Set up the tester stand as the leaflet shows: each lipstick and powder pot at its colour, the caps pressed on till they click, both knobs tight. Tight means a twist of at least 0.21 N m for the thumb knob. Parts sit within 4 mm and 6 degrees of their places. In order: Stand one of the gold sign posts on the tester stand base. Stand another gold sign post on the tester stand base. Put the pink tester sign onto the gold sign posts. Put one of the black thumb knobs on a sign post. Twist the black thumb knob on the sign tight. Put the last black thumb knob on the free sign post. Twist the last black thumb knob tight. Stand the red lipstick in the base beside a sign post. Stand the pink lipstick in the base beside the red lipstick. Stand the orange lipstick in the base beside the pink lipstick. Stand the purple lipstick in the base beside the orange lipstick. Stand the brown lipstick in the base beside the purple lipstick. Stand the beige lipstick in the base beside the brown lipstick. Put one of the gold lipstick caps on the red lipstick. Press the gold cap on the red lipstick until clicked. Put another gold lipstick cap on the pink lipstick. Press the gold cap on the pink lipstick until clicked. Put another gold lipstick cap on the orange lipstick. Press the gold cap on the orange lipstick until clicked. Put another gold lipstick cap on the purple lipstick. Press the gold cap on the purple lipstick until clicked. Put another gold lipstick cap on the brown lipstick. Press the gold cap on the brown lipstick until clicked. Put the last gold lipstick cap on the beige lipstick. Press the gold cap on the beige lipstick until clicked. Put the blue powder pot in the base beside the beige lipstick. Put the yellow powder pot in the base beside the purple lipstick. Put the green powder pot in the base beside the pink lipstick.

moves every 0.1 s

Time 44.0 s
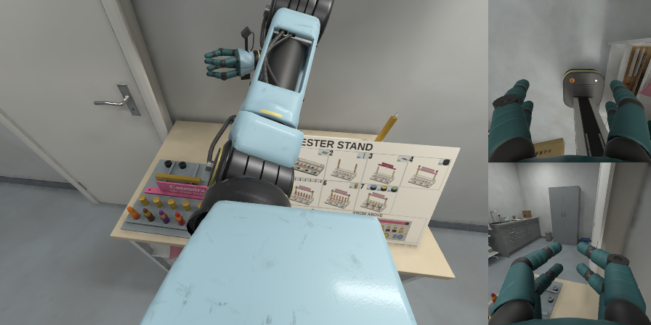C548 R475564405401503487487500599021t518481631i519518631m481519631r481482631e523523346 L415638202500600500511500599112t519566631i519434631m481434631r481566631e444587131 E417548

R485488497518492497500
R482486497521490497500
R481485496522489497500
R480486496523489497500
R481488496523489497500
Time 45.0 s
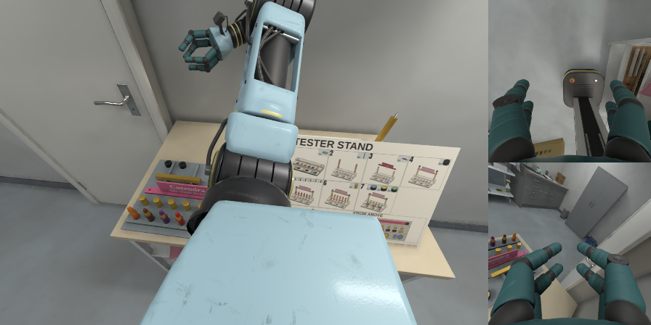C548 R460558401411529464454447571021t518481631i519518631m481519631r481482631e516521347 L415638202500600500511500599112t519566631i519434631m481434631r481566631e444587131 E417548

R487508492520486494500
R488511492520485494500
R489514491519485493500
R490516491519485493500
R491518490519485492500e482494498
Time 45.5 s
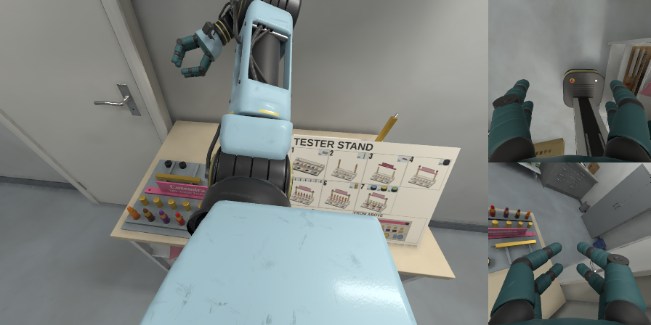C548 R455564398423548457436436543021t518481631i519518631m481519631r481482631e510521348 L415638202500600500511500599112t519566631i519434631m481434631r481566631e444587131 E417548

R491520489519484492500
R492522488519483492500
R492523488518483493500
R492525487517482494500
R492526487517482494500
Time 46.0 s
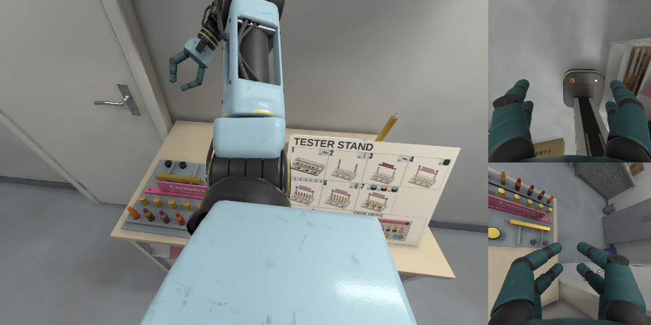C548 R451574394440566455424436509021t518481631i519518631m481519631r481482631e504518347 L415637202500600500511500599112t519566631i519434631m481434631r481566631e444587131 E417548

R492527486517481495500
R492527485516481495500
R493528484515480496500
R493529484515479496500
R493530484514478497500
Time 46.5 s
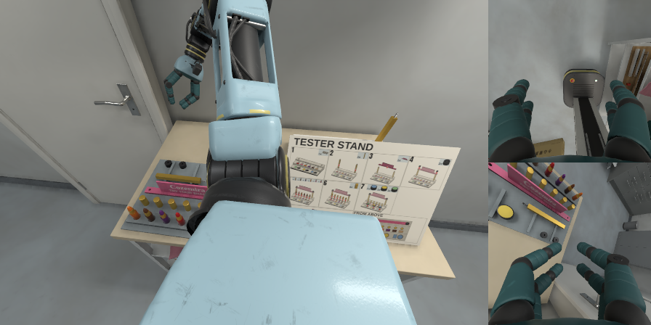C548 R448587388457579457423443473021t518481631i519518631m481519631r481482631e499516345 L415637202500600500511500599112t519566631i519434631m481434631r481566631e444587131 E417548

R493530483513478498500
R493531482512478498500e485499498
R493531482512477499500e485500498
R494531482511477499500
R494531481511477499500
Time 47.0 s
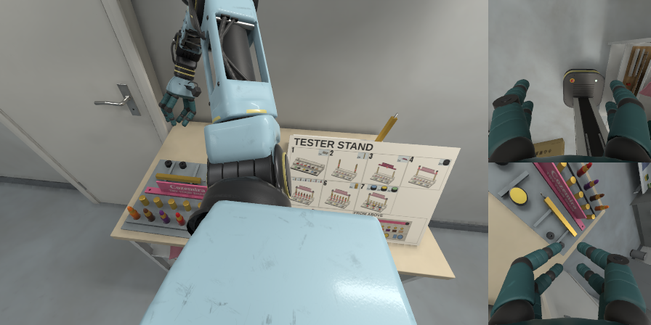C548 R445600381472587459436452440021t518481631i519518631m481519631r481482631e493516344 L415638202500600500511500599112t519566631i519434631m481434631r481566631e444587131 E417548

R495532480510477500500
R496533479510476500500
R497535478510476500500
R498537476510476499500
R499539473510477499500
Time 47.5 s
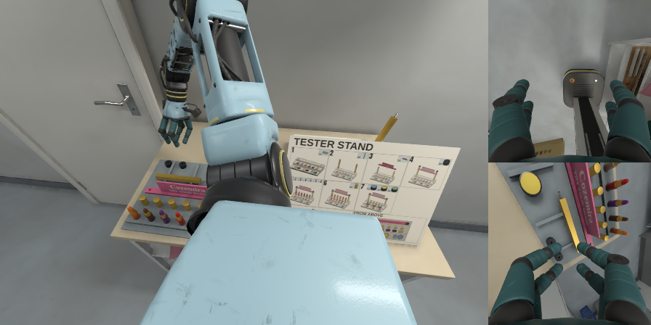C548 R444616373486593465461462416021t518481631i519518631m481519631r481482631e489517344 L415638202500600500511500599112t519566631i519434631m481434631r481566631e444587131 E417548

R502541471509477499500
R504541470508478500500
R506536472507481500500
R506528477505486500500
R505518484503491500500
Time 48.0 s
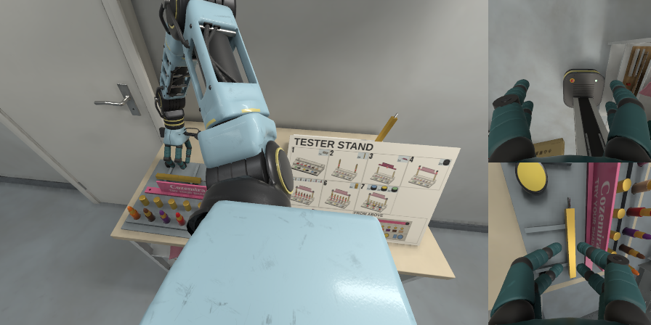C548 R445631363496596472485472405021t518481631i519518631m481519631r481482631e485519344 L415638202500600500511500599112t519566631i519434631m481434631r481566631e444587131 E417548

hold
R502503496
hold
hold
R501499499
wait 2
R501512496501500500500
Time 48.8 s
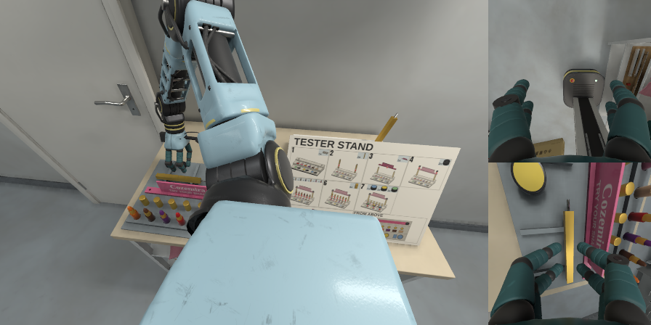C548 R446633361496596472487472405021t518481631i519518631m481519631r481482631e484520344 L415638202500600500511500599112t519566631i519434631m481434631r481566631e444587131 E417548

R501524493
R500530492
R500527493
R500520494
R501515494
